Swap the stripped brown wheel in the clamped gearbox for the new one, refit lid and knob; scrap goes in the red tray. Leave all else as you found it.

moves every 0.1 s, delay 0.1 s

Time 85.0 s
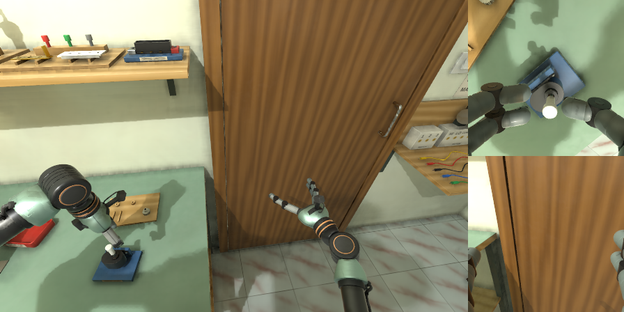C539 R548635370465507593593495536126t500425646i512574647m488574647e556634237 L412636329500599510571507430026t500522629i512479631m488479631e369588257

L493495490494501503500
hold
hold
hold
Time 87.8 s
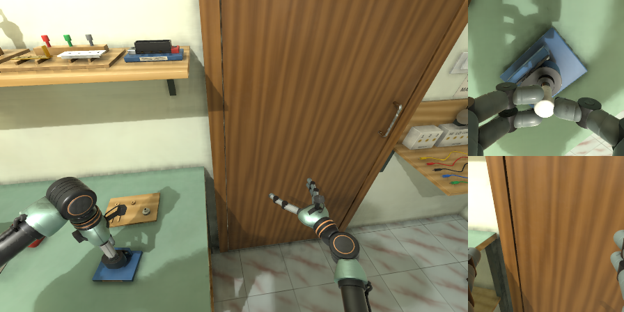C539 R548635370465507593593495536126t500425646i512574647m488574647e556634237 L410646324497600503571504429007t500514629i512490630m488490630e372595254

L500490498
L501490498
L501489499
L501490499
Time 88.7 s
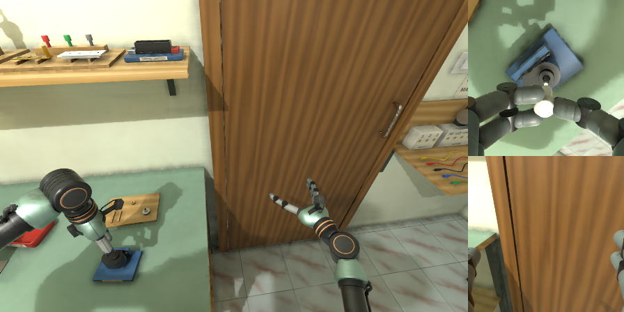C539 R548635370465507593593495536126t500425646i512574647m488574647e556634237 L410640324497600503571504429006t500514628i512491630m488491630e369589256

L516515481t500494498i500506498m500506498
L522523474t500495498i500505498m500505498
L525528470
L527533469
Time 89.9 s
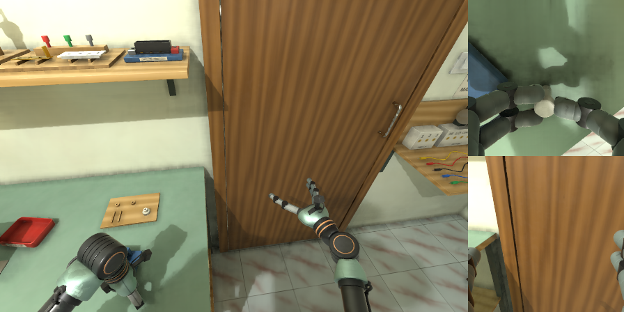C539 R548635370465507593593495536126t500425646i512574647m488574647e556634237 L427668305497600503571504429006t500514629i512491630m488491630e394621232

Lt500497499i500503499m500503499
Lt500499500i500501500m500501500
Lt500501500i500499500m500499500
Lt500502500i500498500m500498500
Lt500503500i500497500m500497500
Lt500505500i500495500m500495500
Lt500506500i500491500m500491500
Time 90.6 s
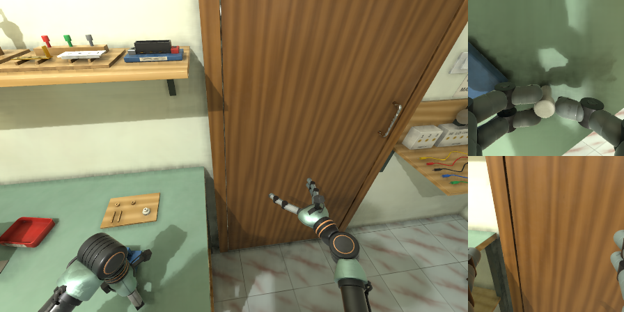C539 R548635370465507593593495536126t500425646i512574647m488574647e556634237 L427668304497600503571504429011t500517629i512488630m488488630e394621232

Lt500504500i500492500m500492500
Lt500501500i500495500m500495500
Lt500499500i500499500
L500497499
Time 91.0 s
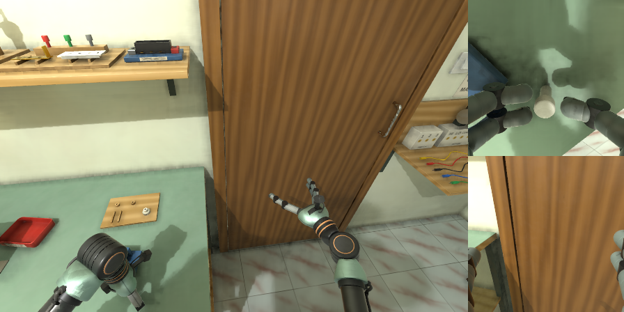C539 R548635370465507593593495536126t500425646i512574647m488574647e556634237 L427669304497600503571504429024t500521629i512480630m488480630e394621232

L500488500m500501500
L499478501
L493470508
L486467516
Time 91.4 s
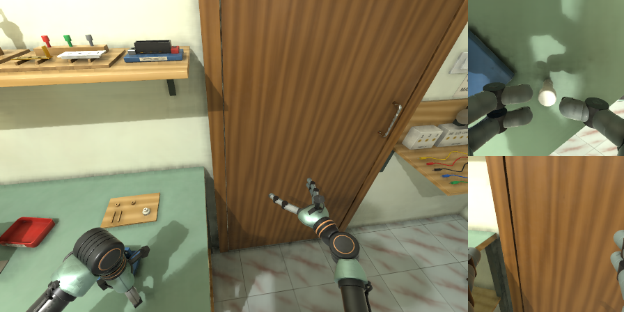C539 R548635370465507593593495536126t500425646i512574647m488574647e556634237 L426663305497600503571504429022t500520629i512481630m488481630e390618234

L479468525
L473472531
L470478534501501500500
L471487532
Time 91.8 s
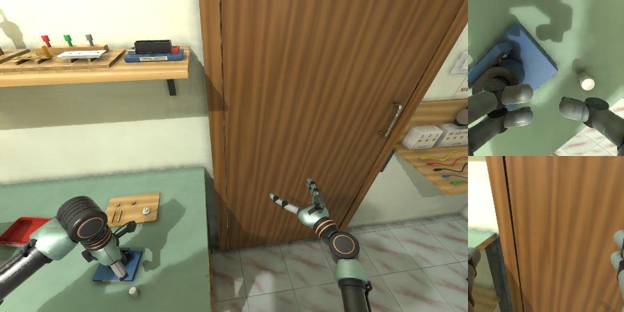C539 R548635370465507593593495536126t500425646i512574647m488574647e556634237 L417650317497600503570504429022t500520629i512481630m488481630e376602248

L481505520
L493520508
L500523500
L501516498
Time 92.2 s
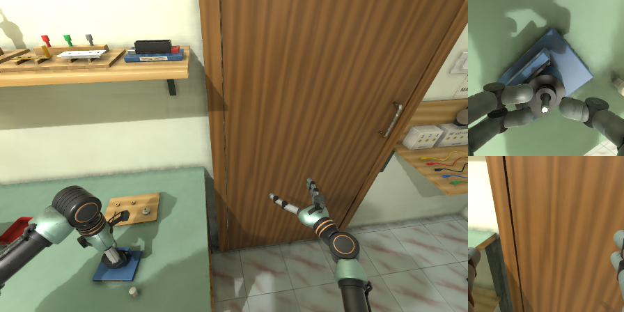C539 R548635370465507593593495536126t500425646i512574647m488574647e556634237 L410654324497600503570504429022t500520629i512481630m488481630e375601252

L501508498
hold
hold
L500500499t500497501i500504501m500504501
Lt500496501
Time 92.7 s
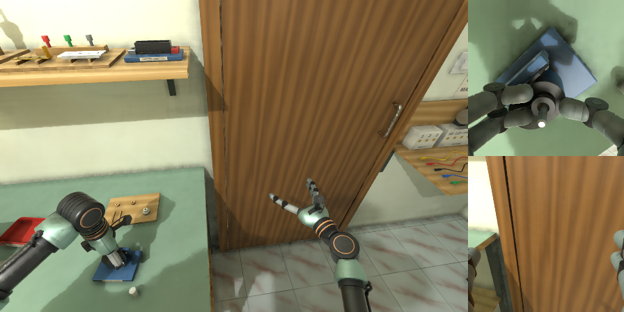C539 R548635370465507593593495536126t500425646i512574647m488574647e556634237 L410657324497600504570505429022t500520629i512481630m488481630e378605251

L500501500i500505500m500505500
L500501500t500496500i500505499m500500499
Li500505499
Lt500502500i500501500m500501499
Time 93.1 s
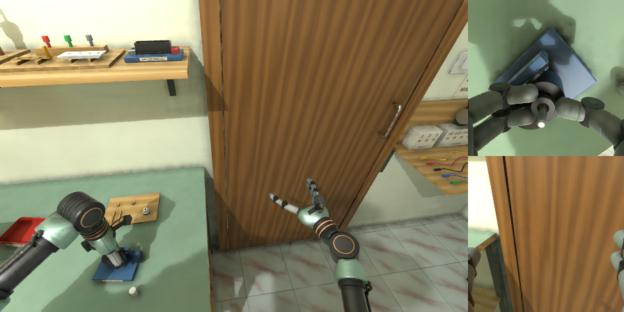C539 R548635370465507593593495536126t500425646i512574647m488574647e556634237 L410657325497600504570505429015t500517629i512486631m488484631e378605251

Lt500496498i500504498m500507498
Lt500490494i500509495m500512495
L500498499t500485491i500513492m500514493
L500496499t500486492i500512493
L500494499t500485492i500513493m500515493
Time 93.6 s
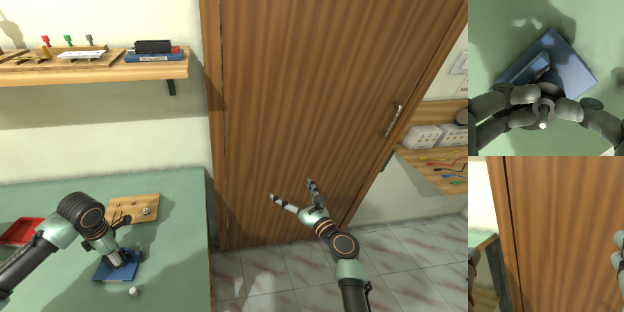C539 R548635370465507593593495536126t500425646i512574647m488574647e556634237 L410657324497600504570505429012t500516628i512487630m488485630e378605251

L500492499t500485491
L501491498i500513492m500515492
L501493498
hold
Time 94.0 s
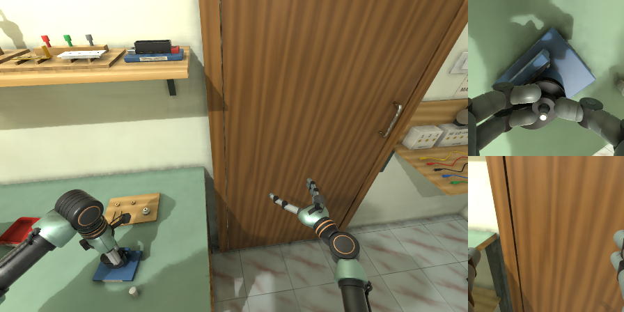C539 R548635370465507593593495536126t500425646i512574647m488574647e556634237 L410655324497600504570505429012t500515629i512487631m488485631e377603251

hold
hold
hold
L501488499t500486492i500512493m500514492
L499478499t500489494i500510494m500511494
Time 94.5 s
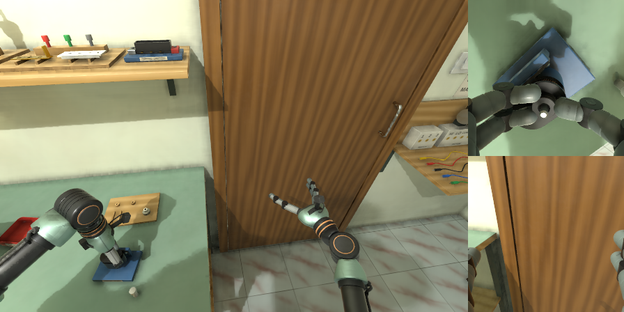C539 R548635370465507593593495536126t500425646i512574647m488574647e556634237 L410654324497600504570505429012t500515629i512487631m488485631e376603251

L494475502t500491495i500508495m500510495
L486480505t500493496i500507496m500509495
L474497509t500494497i500506496m500508496
L464514513m500507496
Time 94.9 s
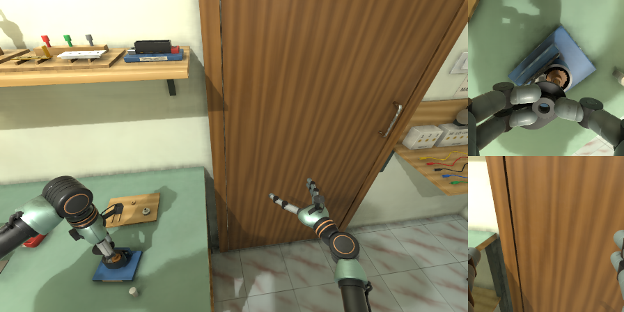C539 R548635370465507593593495536126t500425646i512574647m488574647e556634237 L406646326497600504570505429012t500516629i512487631m488485631e370592254

L461525514t500495498i500505497
L461529514m500506497
L464531513t500496498
L467532512
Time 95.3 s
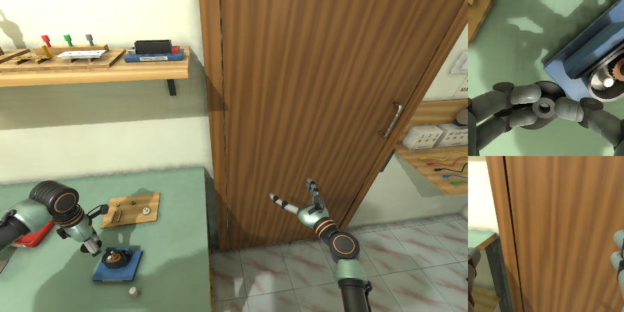C539 R548635370465507593593495536126t500425646i512574647m488574647e557634237 L389657333497600503570504429012t500516629i512488631m488485631e369591254

L472532511i500504497
L478529508
L489522504
L497514501
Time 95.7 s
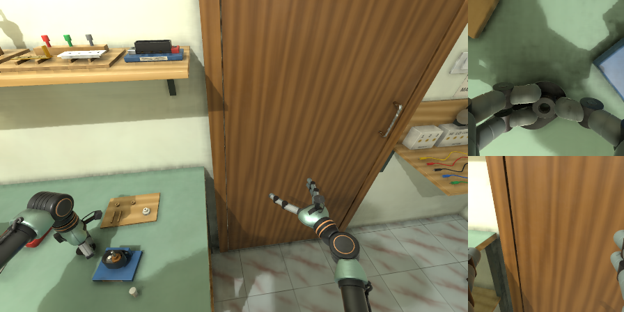C539 R548635370465507593593495536126t500425646i512574647m488574647e557634237 L378670337497600503570504429012t500516629i512487631m488485631e376601256

L501506499i500504498
Lm500505497
Lt500496499
hold
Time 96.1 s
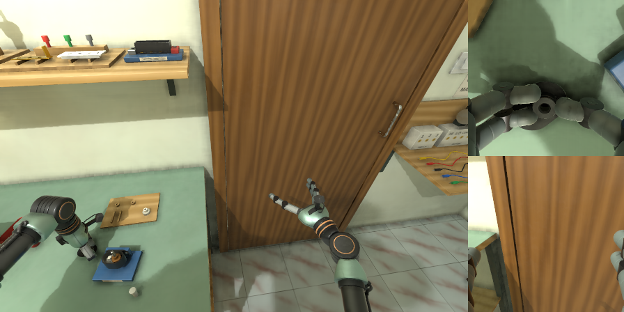C539 R548635370465507593593495536126t500425646i512574647m488574647e556634237 L378673338497600504570505429012t500516629i512487630m488486631e378603256

Lt500497499i500503498m500504498
Lt500499500i500501500m500501500
Lt500501500i500499500m500499500
Lt500502500i500498500m500498500
Lt500504500i500496500m500496500
Lt500504500m500496500
hold
Lt500503501m500497501
L501498499t500503501i500499500m500497501
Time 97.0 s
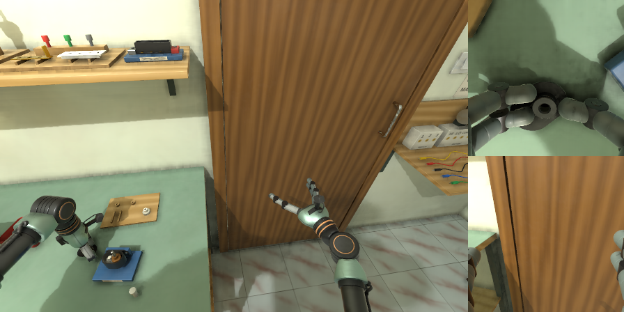C539 R548635370465507593593495536126t500425646i512574647m488574647e556634237 L378673337497600504570505429020t500520628i512484630m488482630e378603256

L501488499
L504476498t500502501
L516467493t500499501i500498500m500500499
L529463487
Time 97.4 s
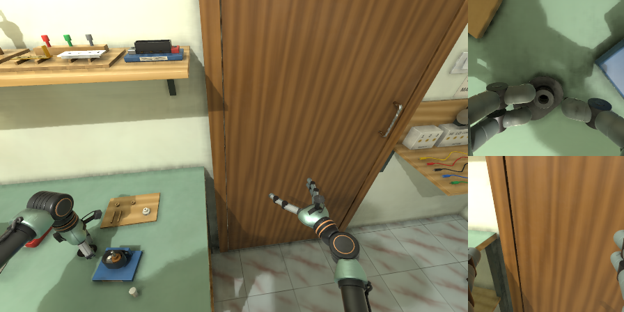C539 R548635370465507593593495536126t500425646i512574647m488574647e557634236 L379667337497600504570505429024t500522629i512483630m488480631e376600256

L538463483t500498500
L541466482t500499500m500501500
L544469482499499499500
L545473481
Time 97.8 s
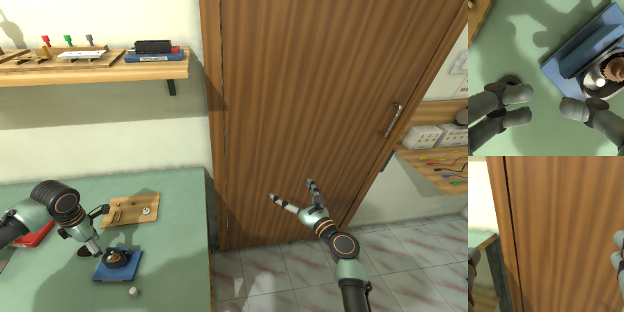C539 R548635370465507593593495536126t500425646i512574647m488574647e556634237 L395652330496600504570506429022t500520629i512481631m488480630e369590254

L539482484
L530492487
L518497492
hold
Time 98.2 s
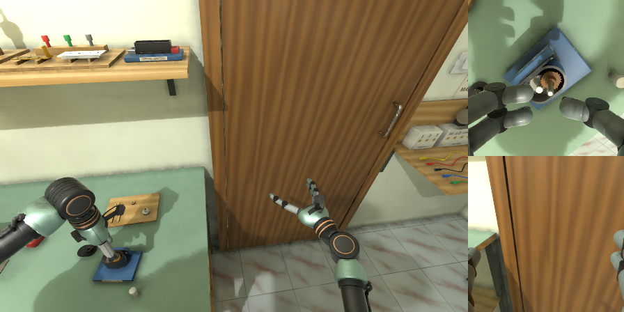C539 R548635370465507593593495536126t500425646i512574647m488574647e556634237 L410646324497600503570505429022t500520629i512481631m488481630e371594254

hold
hold
L500505499t500497500i500502500m500502500
L501512498500501500500t500497499i500502499m500502499
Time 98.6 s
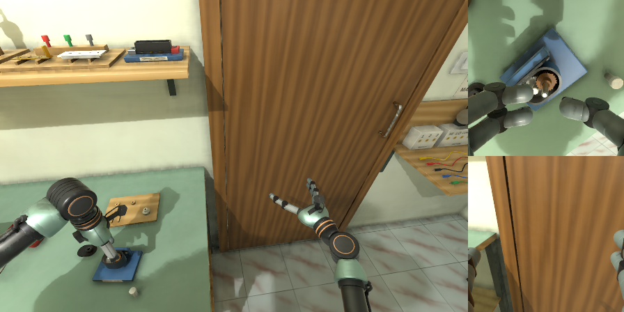C539 R548635370465507593593495536126t500425646i512574647m488574647e556634237 L410646324497600503570504429022t500520629i512481631m488481630e372595254

L501517498t500498500i500502500m500502500
L500518499t500497499i500503499m500503499
L500517499t500500501i500501501m500501501
L501515499t500498499i500502499m500502499
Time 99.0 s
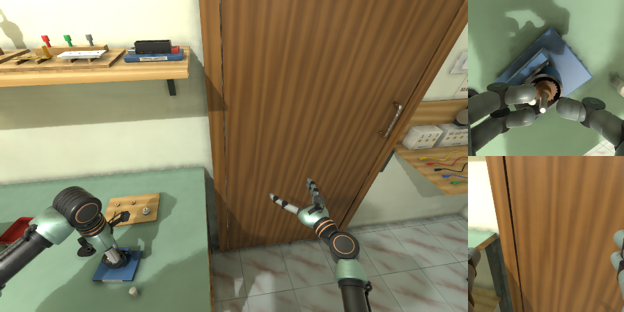C539 R548635370465507593593495536126t500425646i512574647m488574647e556634237 L410654324497600503570504429016t500517629i512484630m488484630e375602252

L501510499t500501501i500499501m500499501
L501506499
L500502499m500499501
hold
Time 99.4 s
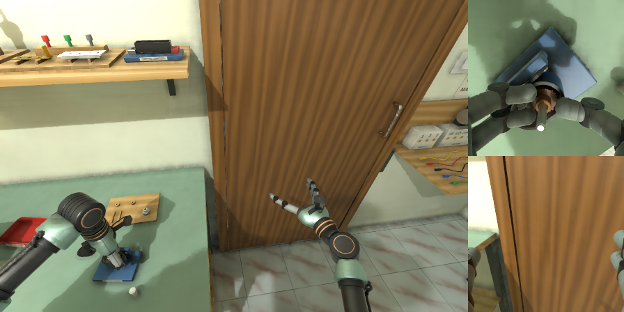C539 R548635370465507593593495536126t500425646i512574647m488574647e556634237 L410658324497600503570504429016t500517629i512484631m488483631e378606251

hold
Lt500497501i500504500m500504500
Lt500496501i500505500m500505500
Li500505500m500505500
Lt500497501i500505500m500505500
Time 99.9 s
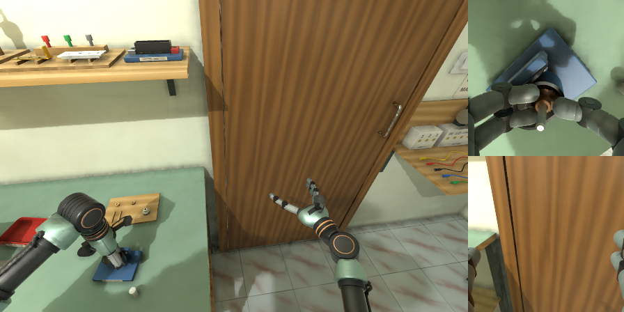C539 R548635370465507593593495536126t500425646i512574647m488574647e556634237 L410658324497600503570504429009t500514629i512487631m488487631e378606251

Lt500498501i500505500m500505500
Lt500503501i500505500m500500499
Lt500502500i500501500m500501499
L501498499t500499499i500501499m500502498
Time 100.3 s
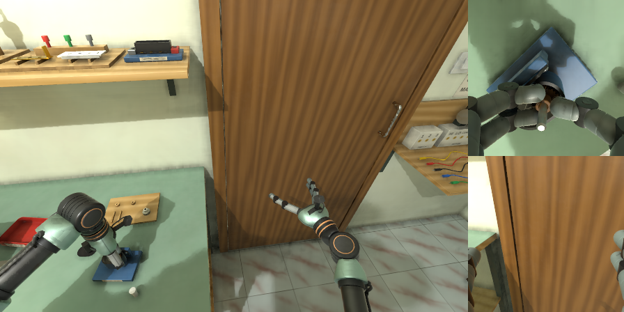C539 R548635370465507593593495536126t500425646i512574647m488574647e556634237 L410658324497600503570504429005t500513629i512492631m488489631e378606251

L501496498t500497499m500503499
L501491498t500498499
L500487499t500498499i500501499
L500484499t500498499
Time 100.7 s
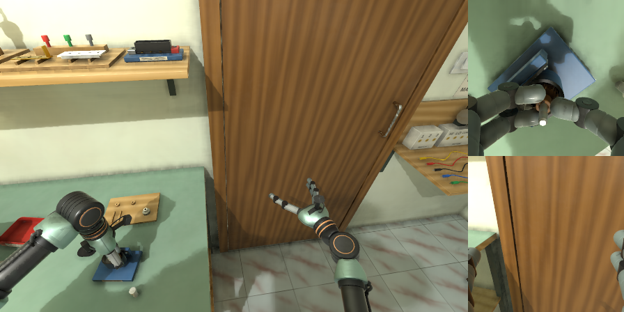C539 R548635370465507593593495536126t500425646i512574647m488574647e556634237 L410656324497600503570504429004t500512629i512491630m488490630e378605251

L501482499
L501480499
L500480499i500502499
L500483499m500503499
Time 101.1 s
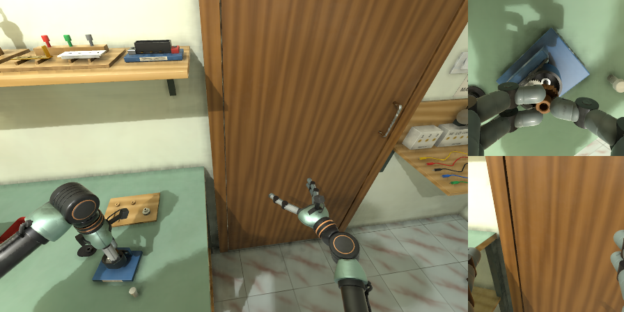C539 R548635370465507593593495536126t500425646i512574647m488574647e556634237 L410649324497600503570504429004t500512628i512491630m488490630e374599253

L501487499
L501493498t500497499
hold
hold
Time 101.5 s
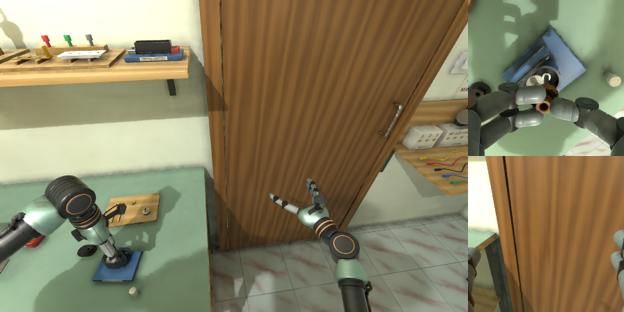C539 R548635370465507593593495536126t500425646i512574647m488574647e556634237 L410645324497600503570504429003t500512629i512492630m488491631e371594255

hold
L488501506501498502500
L475503514503495504500
L463504519504493506500
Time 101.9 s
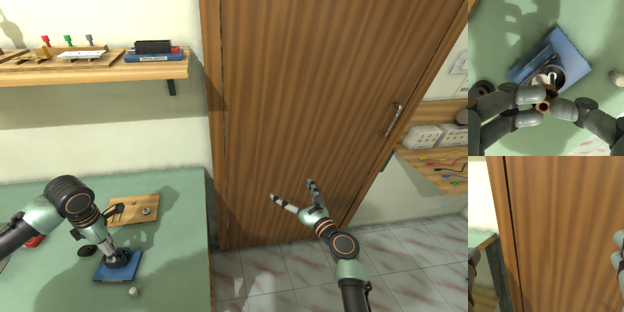C539 R548635370465507593593495536126t500425646i512574647m488574647e556634237 L407645326495600504571506430003t500512629i512492630m488491631e371593255

L457505521505493507500
L454505522506493507500
L453504521507492507500
L452503520507492507500
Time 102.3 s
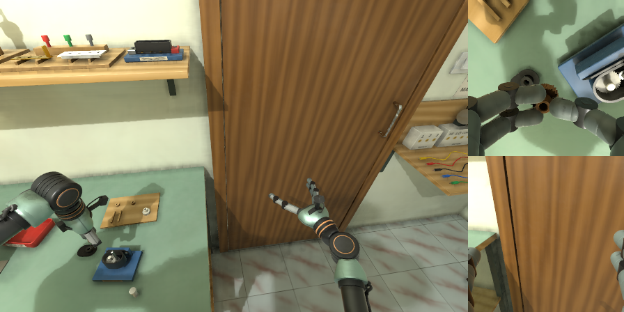C539 R548635370465507593593495536126t500425646i512574647m488574647e556634237 L388648336486598510577518439003t500512629i512492630m488491631e369589255

L451502519507493507500
L451502518508493507500
L451502517508493507500
L449503515508493506500
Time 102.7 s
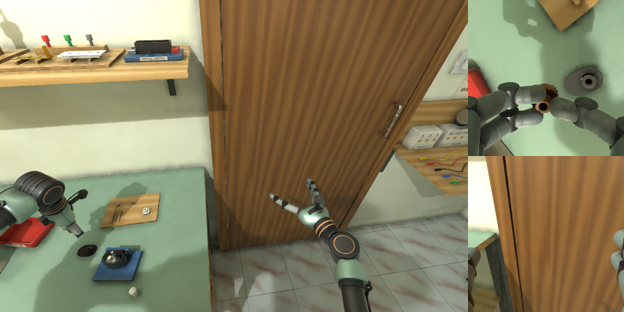C539 R548635370465507593593495536126t500425646i512574647m488574647e557634237 L367649345475595518581531450003t500511629i512492630m488491631e368586256

L449504513509493505500
L449504512509493505500
L449504510509493505500
L449505509510493504500
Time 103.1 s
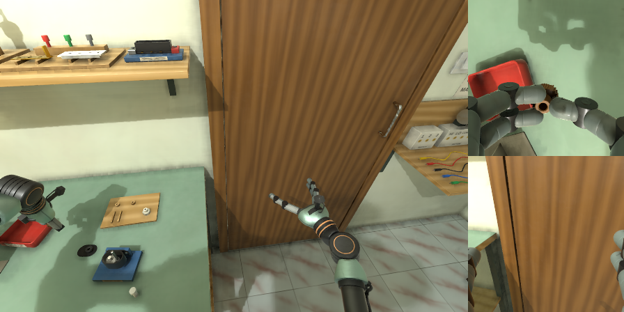C539 R548635370465507593593495536126t500425646i512574647m488574647e557634237 L344652351466591526583541463003t500511629i512492630m488491631e368586257

L448506508511493504500
L449505506511494504500
L451503504511494504500
L460504503509495503500
